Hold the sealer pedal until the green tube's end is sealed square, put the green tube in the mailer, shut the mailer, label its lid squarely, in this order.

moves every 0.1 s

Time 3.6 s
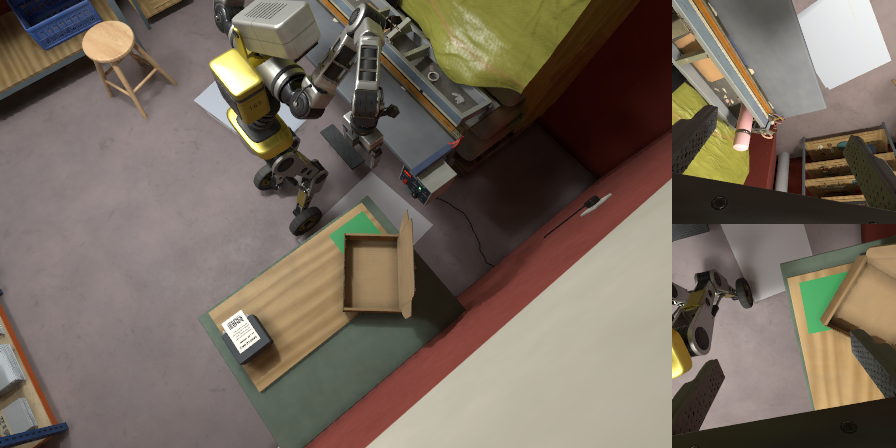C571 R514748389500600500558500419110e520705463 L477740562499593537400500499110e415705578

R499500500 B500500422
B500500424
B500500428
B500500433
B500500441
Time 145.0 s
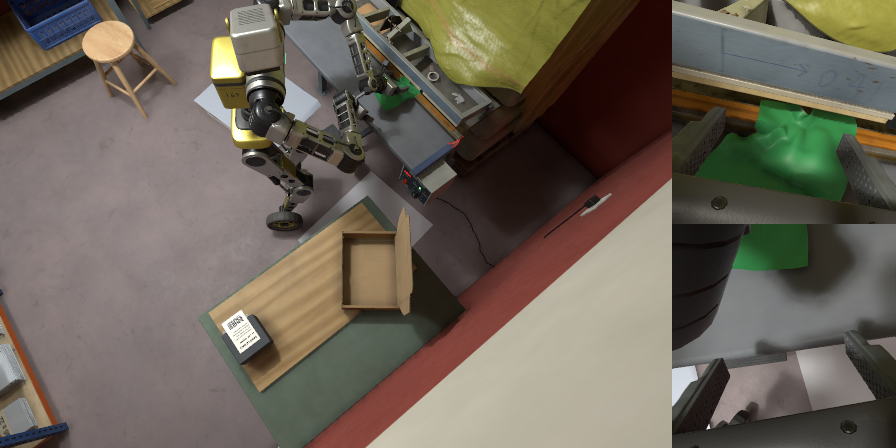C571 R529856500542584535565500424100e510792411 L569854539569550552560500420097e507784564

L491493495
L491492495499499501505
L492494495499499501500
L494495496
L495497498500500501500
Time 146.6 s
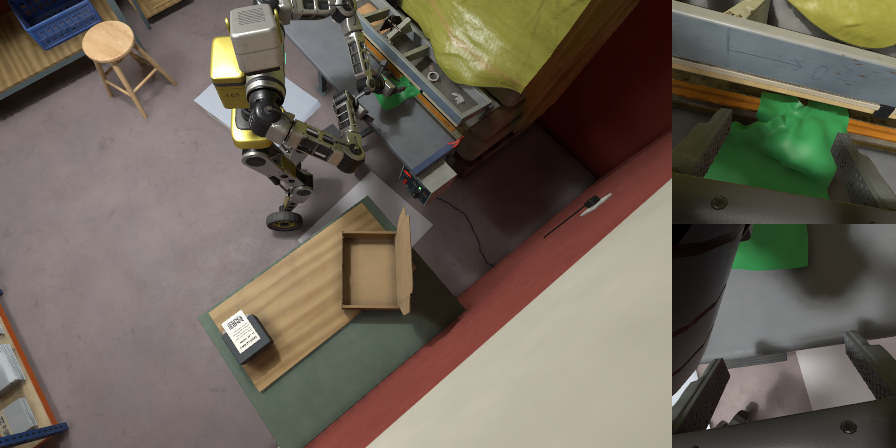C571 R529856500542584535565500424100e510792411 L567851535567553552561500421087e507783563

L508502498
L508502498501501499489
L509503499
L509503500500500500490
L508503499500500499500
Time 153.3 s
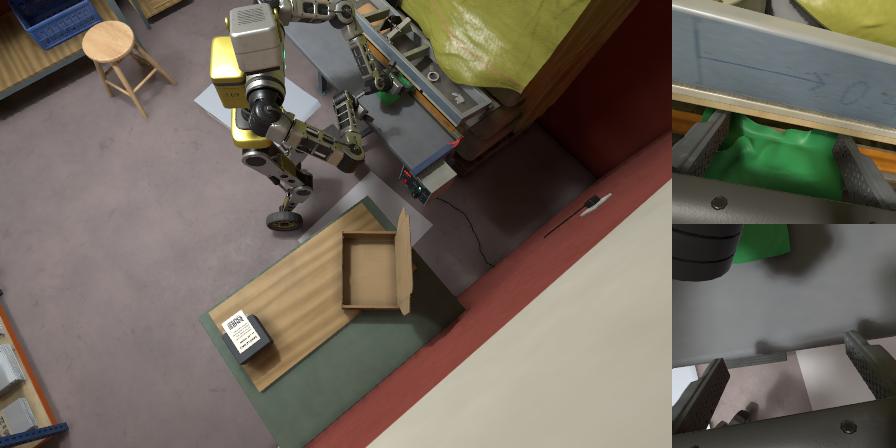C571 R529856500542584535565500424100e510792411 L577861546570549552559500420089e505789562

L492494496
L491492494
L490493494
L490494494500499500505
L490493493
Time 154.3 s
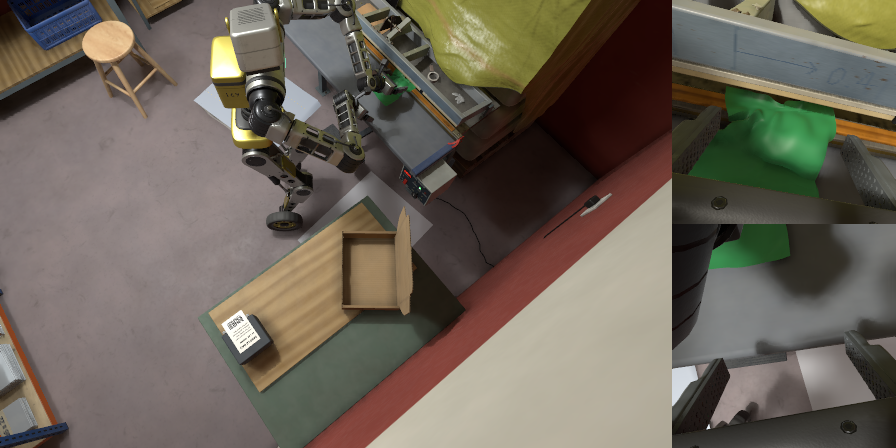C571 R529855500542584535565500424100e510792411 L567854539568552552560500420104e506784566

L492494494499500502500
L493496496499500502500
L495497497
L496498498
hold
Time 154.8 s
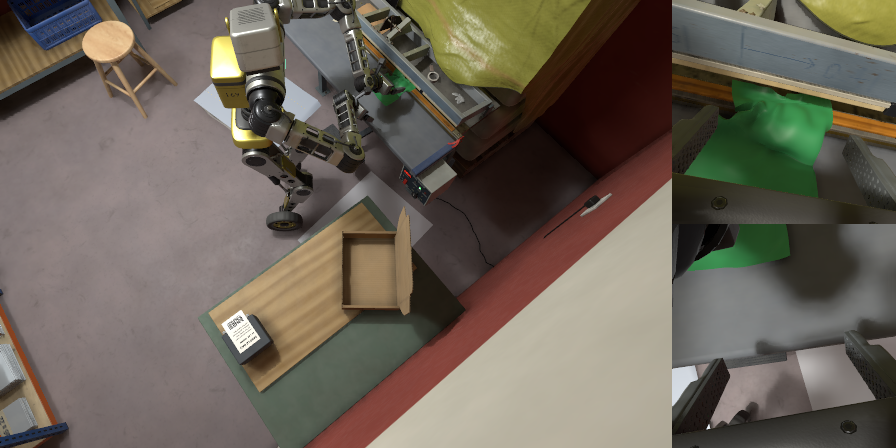C571 R529856500542584535565500424100e510792411 L563851537567554551561500421108e506783566

hold
hold
R500500501 L501501501499500501500
R501500503500500500503 L502502502499500501495
R502501506 L504502503499500501500
R502502508501501499494 L505503504499500502495
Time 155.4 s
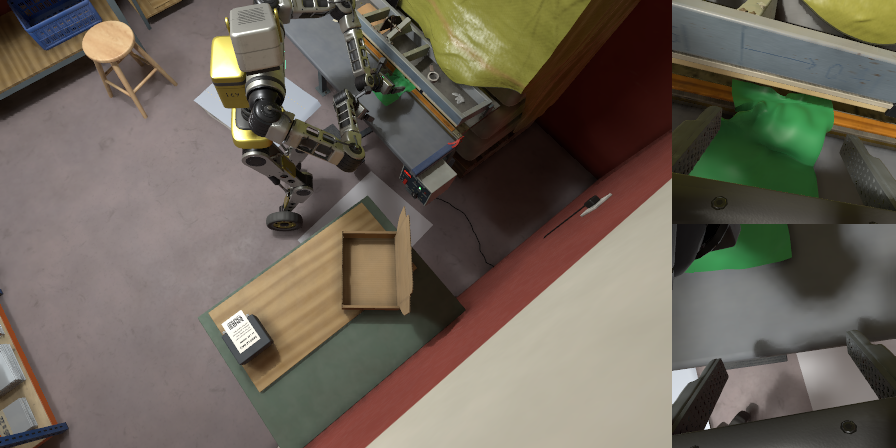C571 R529856501542584535565499424103e510792412 L564852538566556550561500421103e506783567

R502502510 L506503504498500503500
R503501510501501499500 L507503504498500503495
R504500511 L507503505498500502500
R503501511501501499500 L507503505498500502494
R504502511 L507503505498500503500
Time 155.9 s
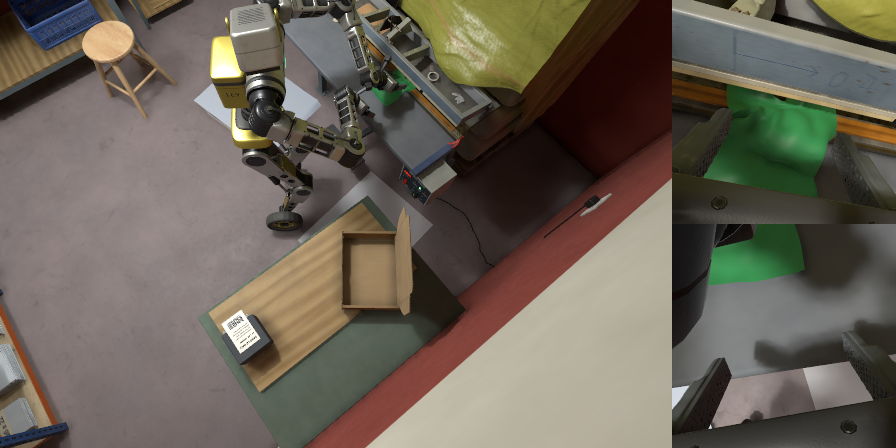C571 R531856507544583535563500422097e511794417 L568854540563561548561500421087e505783568

R504502511501501499497 L507503505498500503497
R504502511501501499500 L507504505498500502500
R503502511501500499500 L506505505
R503501511501500499500 L505505505499500501500
R503501510501501499500 L505505504
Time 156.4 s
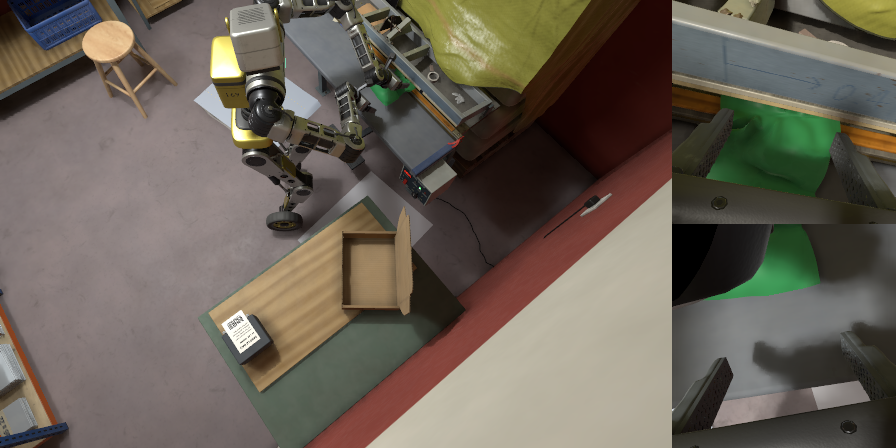C571 R533857513545581536562500422094e511795423 L571856543561564547561500421084e505783569

R503501510501501499500 L505505504
R504502510501501499497 L505506504
R505502511501501499500 L505506504
R505502511501501499500 L505506504
R503501510 L505505504
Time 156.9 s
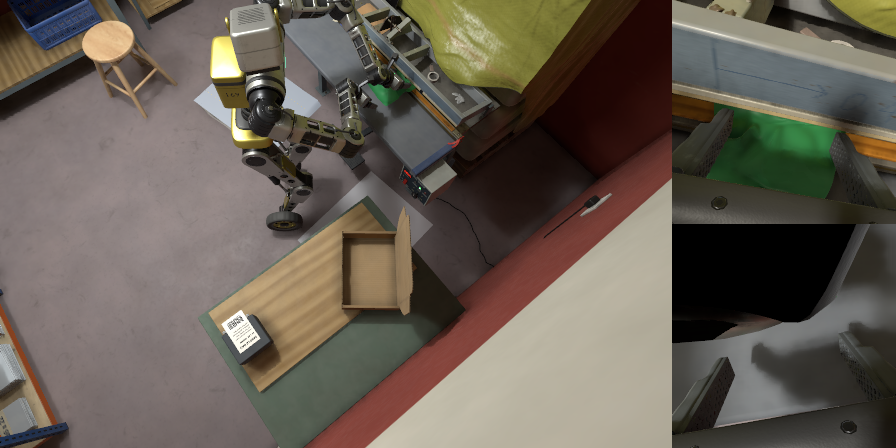C571 R535858518548580537561500421091e510796428 L574859545561564547561500421084e505784568

R502502508501500499500 L505504503
R502502506 L504502502
R501502504500500499503 L502501501
L501501501
R500500500500500500496
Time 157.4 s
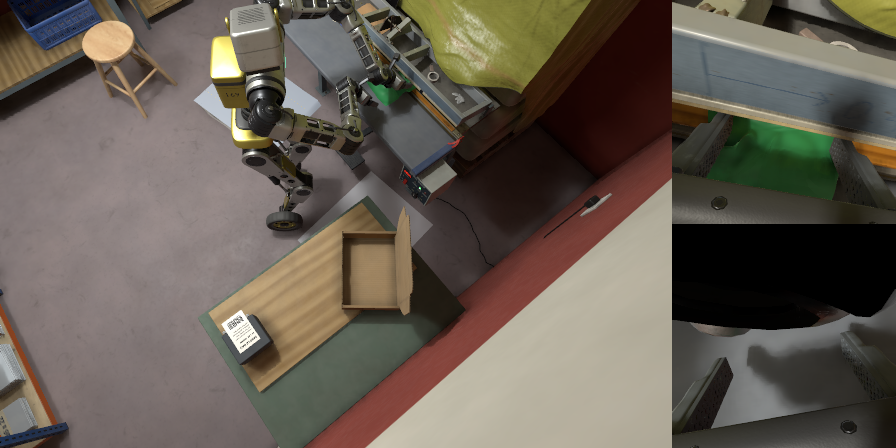C571 R536859521549579537561500421094e510797431 L576860546561564547561500421084e505785568

hold
hold
hold
hold
L500502501
L501506502500501500500
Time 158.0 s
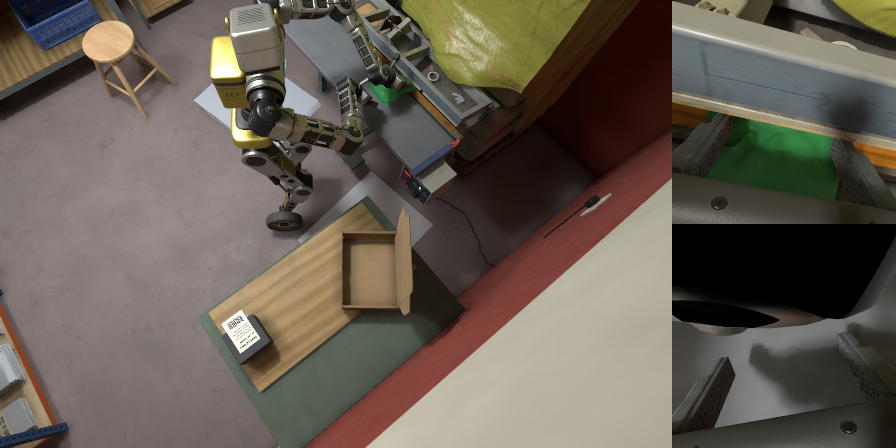C571 R536859521549579537561500421090e510797431 L576861546561564547561500421084e505785568

L501510502
L500510501
L499512500
hold
L499511500
hold
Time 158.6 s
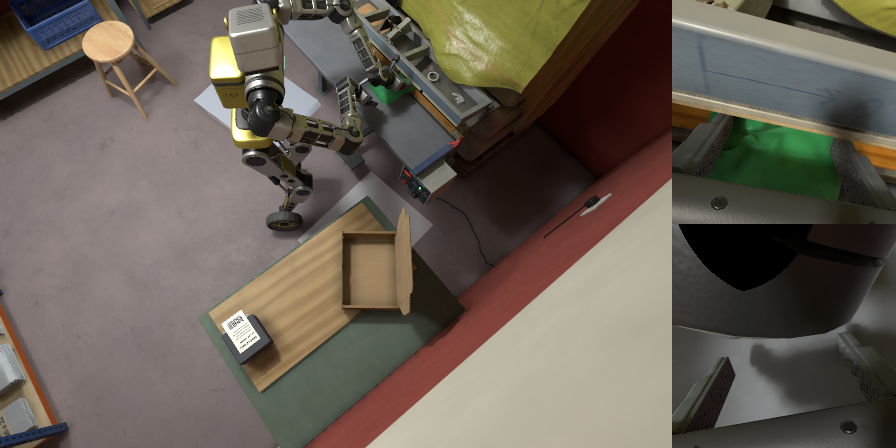C571 R536859521549579537561500421090e510797431 L576861547562563547561500420084e504787567

R501501501 L499510501
L499509501
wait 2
L499509500498500502500
L499509500497500504500
L499509500496500505500
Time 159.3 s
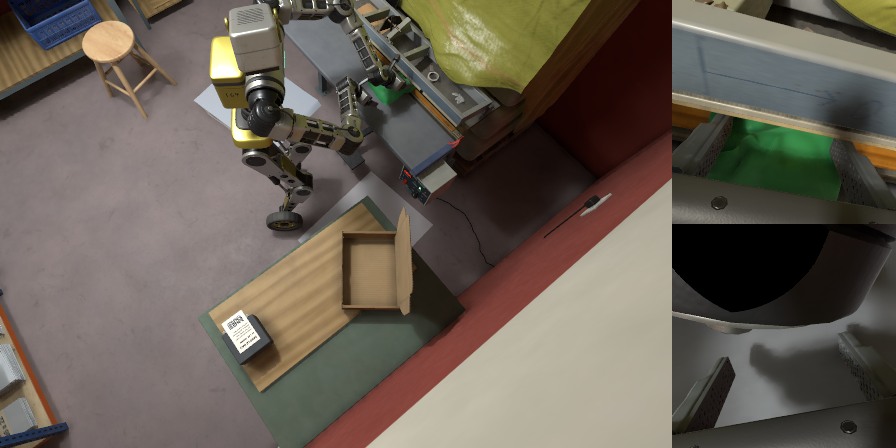C571 R536859521549579537561500421090e510797431 L576861547561564547561500421084e505786567

L499509500496500505500
L498509500496500506500
L498510500495500506500
hold
L498510499498501503500
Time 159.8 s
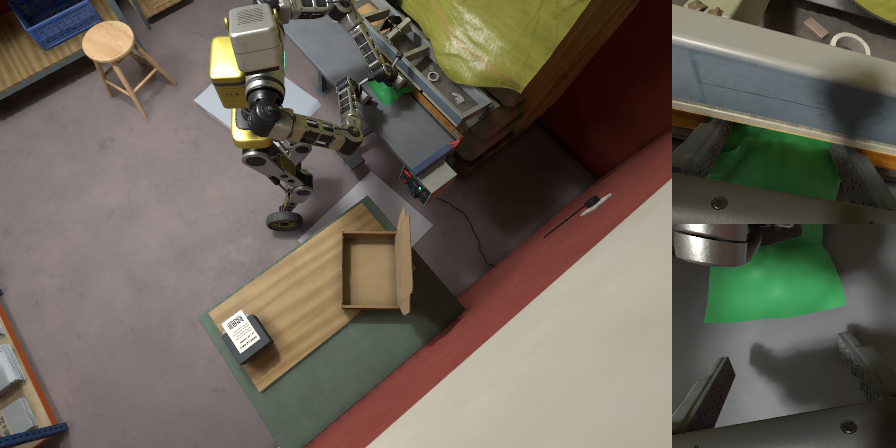C571 R536859521549579537561500421090e510797431 L576862547557570543561500421084e504785569

hold
L498510499498500502500
hold
hold
R502501501
R504501503501501499500
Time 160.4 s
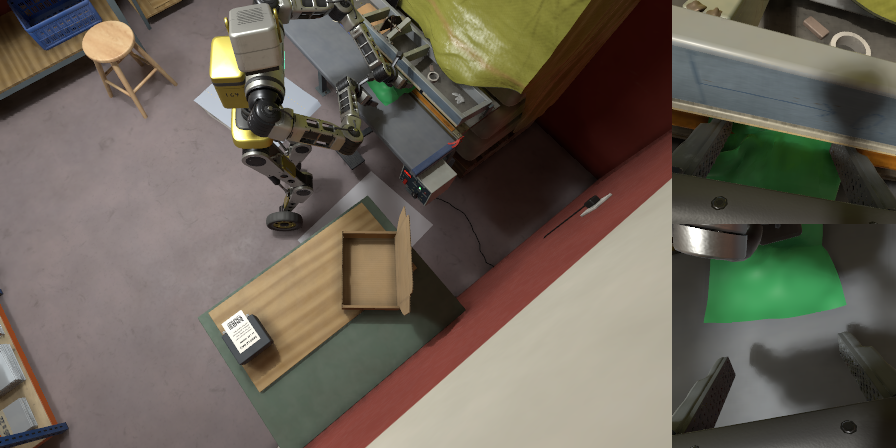C571 R536859521549579537561500421090e510797431 L576862547556570543561500420084e504785569

R505501505502501498500
R506502505502501498500
R508502506502502497500 L498509499
R509502507502502497500
R508502508502501497500
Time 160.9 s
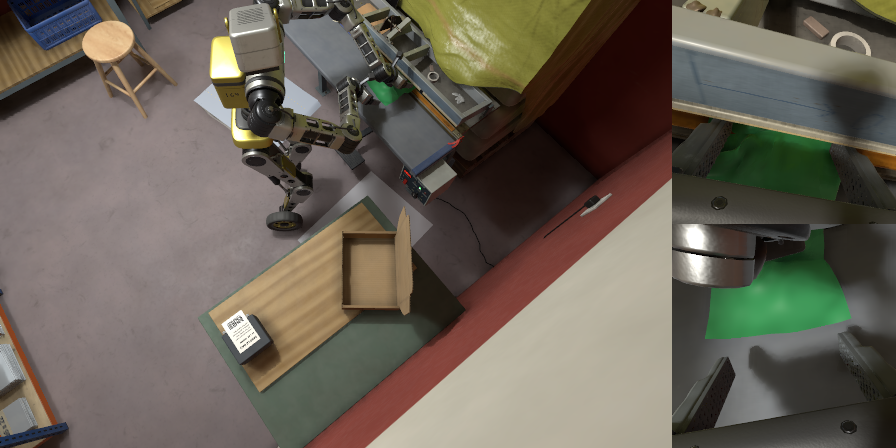C571 R539859524554575538558500419090e509799433 L576862547556571543561500420084e504785569

R507502509502501497500
R507502509502502497500
R508502510503502497500
R510501509502501497500e500499509
R510501508501501498500
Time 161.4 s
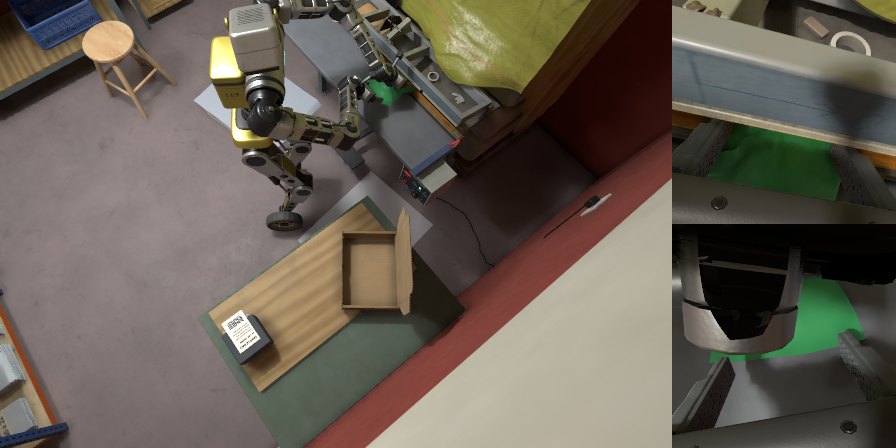C571 R543860529559570540556500417090e508800438 L576862547556571543561500420084e504785569

R509501508e502495509
R509502506
R509502506
R509503505
R507505505
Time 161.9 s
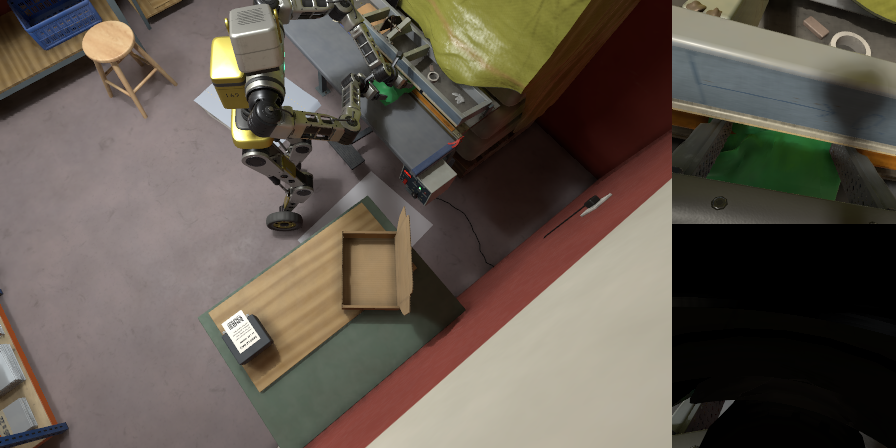C571 R548861532560570540556500417090e508799443 L576862547556571543561500420084e504785569

R505508504
R502510502
R501509501
R500507500
R501505499
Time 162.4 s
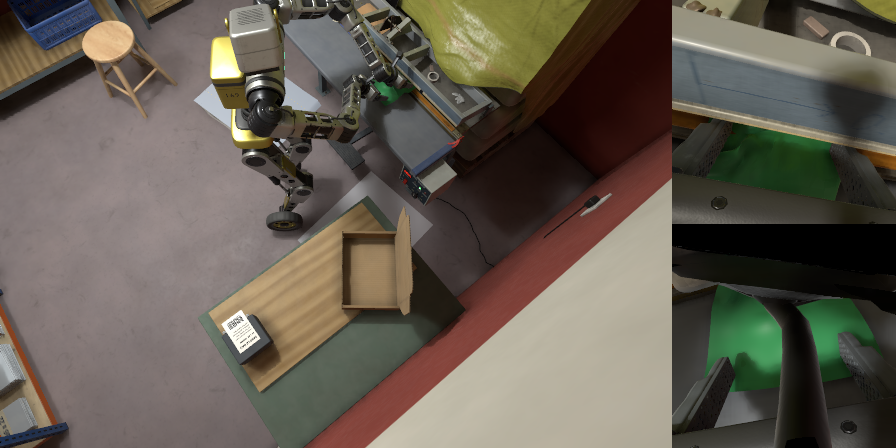C571 R549865533559570540556500417090e507800445 L576862547556571543561500420084e504785569

hold
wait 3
R501501501
hold
R501502501
hold
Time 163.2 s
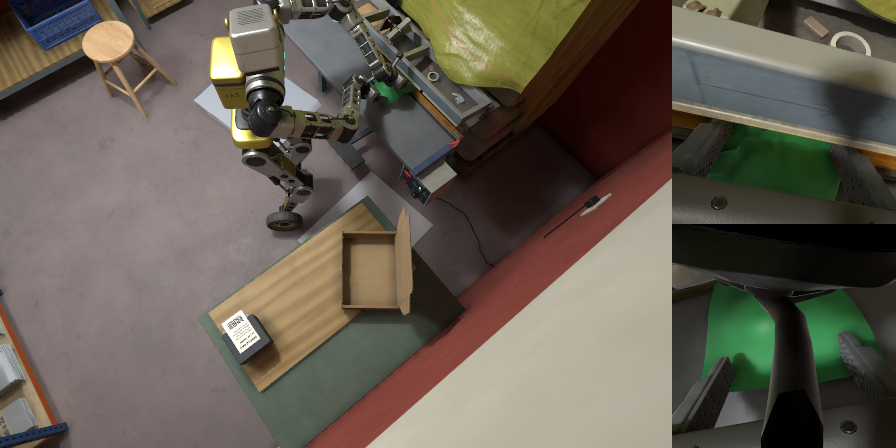C571 R549865533559570540556500417090e507801445 L576862547556571543561500420084e504785569

R501501500
hold
R501501500
R501504500501500500500
R501507500
R502509500500499500500
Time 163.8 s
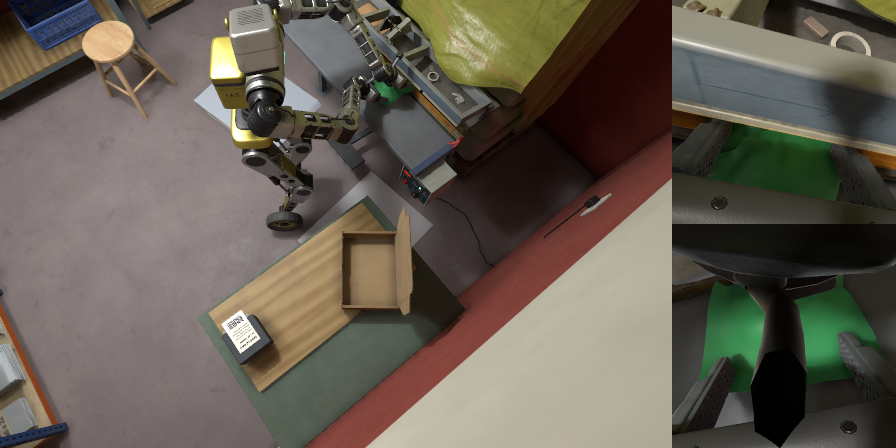C571 R549866533560569541556500417090e506801445 L576862547556571543561500420084e504785569

R501510500
R500510499500500501500 L498510499
R500509499
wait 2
R499508498
R497508496
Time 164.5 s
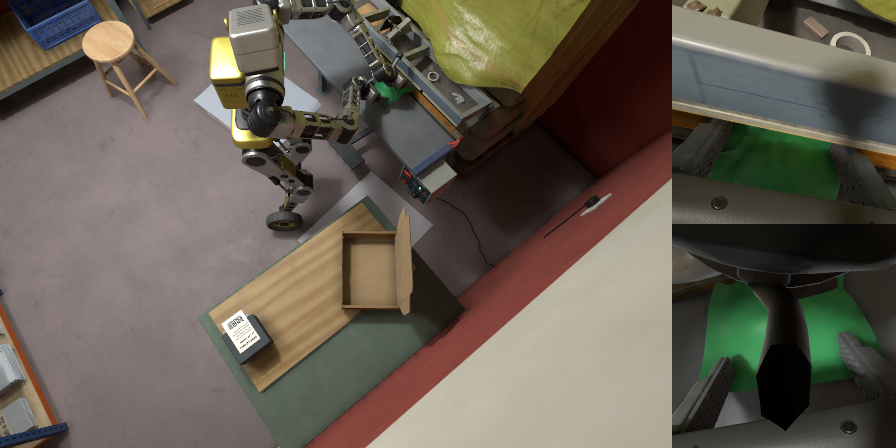C571 R549866533561568542557500418090e506801445 L576862547557570543561500420084e504785569

R495508495
R494508494
R494508494
R495507494
R495508494
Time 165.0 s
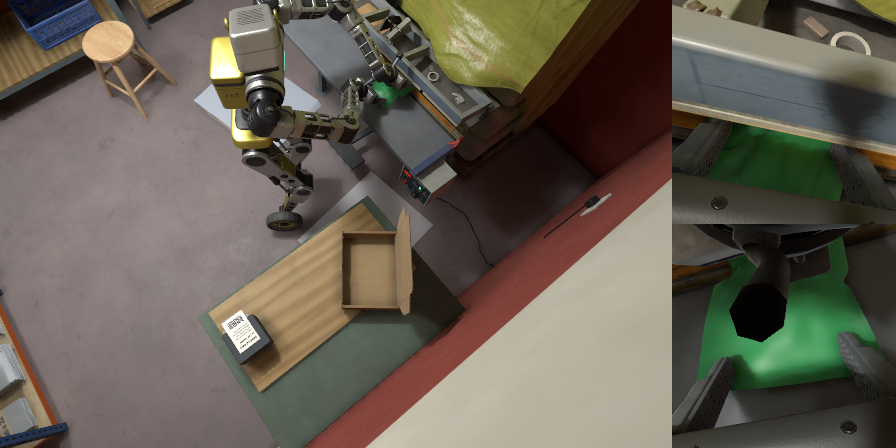C571 R547866532561568542557500418090e508799443 L576862547557570543561500420084e504785569

R494508494
R494508494
R493508494
R493508494
R493508494
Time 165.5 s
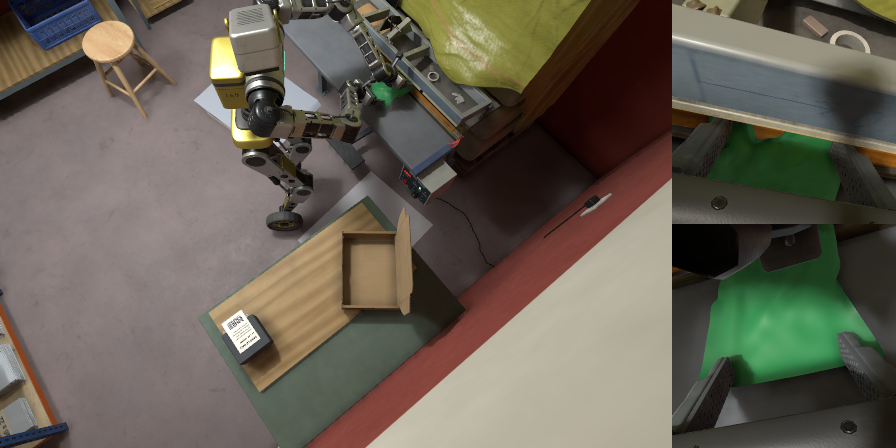C571 R545866530561567542557500418090e509796442 L576862546557571543560500420084e504785569

R493508495
R492508495
R491508494 L499509501
R491508494
R491508494 L500509502
